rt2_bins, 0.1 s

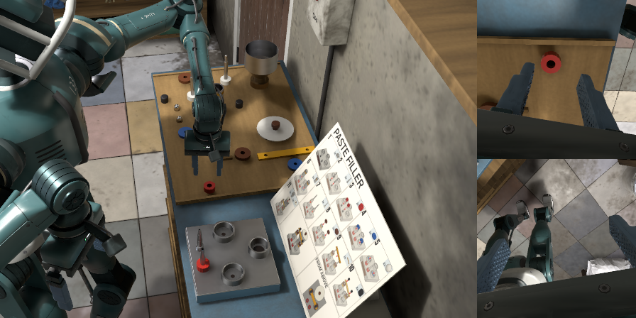R 310 -279 389, 0 0 -100, 0 -100 0, 110. L 331 266 100, -1 0 -100, -95 -30 1, 48. Base. Camera 695 -754 1227, -19 68 -71, 95 30 3

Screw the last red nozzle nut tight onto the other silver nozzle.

0 128 128 128 128 128 128 0 127 133 124 128 128 139 143 128 128 128
